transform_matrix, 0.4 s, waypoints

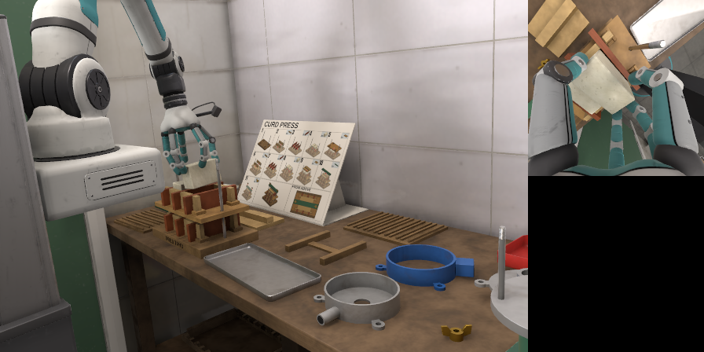R 414 201 211, 2 -18 -98, -99 15 -4, 71, tips 0 -74 149, 41 -13 147, 11 24 151, -16 26 153, -112 -36 129. Base. Camera -241 -822 423, 65 73 -21, 73 -67 -9
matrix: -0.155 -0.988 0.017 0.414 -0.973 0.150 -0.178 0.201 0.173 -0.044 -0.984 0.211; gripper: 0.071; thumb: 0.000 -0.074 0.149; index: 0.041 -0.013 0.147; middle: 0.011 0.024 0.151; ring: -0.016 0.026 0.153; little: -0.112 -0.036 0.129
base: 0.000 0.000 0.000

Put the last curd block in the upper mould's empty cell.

matrix: -0.163 -0.986 0.014 0.415 -0.971 0.158 -0.179 0.198 0.174 -0.043 -0.984 0.206; gripper: 0.056; thumb: 0.000 -0.057 0.150; index: 0.041 -0.014 0.147; middle: 0.011 0.011 0.147; ring: -0.017 0.015 0.151; little: -0.111 -0.036 0.130
